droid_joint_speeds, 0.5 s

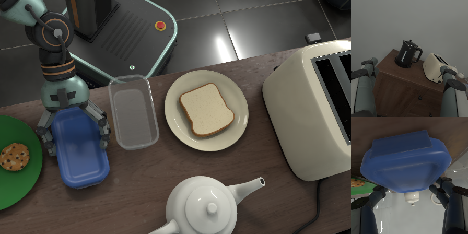R joints -46 45 95 -32 -36 25, 269 -590 36, 53 -53 -67, 75 65 8, 88, tips 0 -52 146, 12 56 147, -12 51 148. L joints 11 26 74 109 -52 22, 630 264 253, 70 -71 -12, -64 -69 34, 126, tips 0 75 145, 12 -74 147, -12 -74 147. Torso joints 851. Camera 435 -712 777, -2 35 -94, 87 47 16

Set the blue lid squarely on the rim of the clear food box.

[-0.44, 0.77, 0.50, 0.51, -0.51, 0.48, 0.41, 0.000, -0.044, 0.004, 0.000, 0.034, 0.001, 0.000, 0.036, 0.002, 0.00, 0.00, 0.00, 0.00, 0.00, 0.00, 0.00, 0.000, 0.000, 0.000, 0.000, 0.000, 0.000, 0.000, 0.000, 0.000, 0.000]
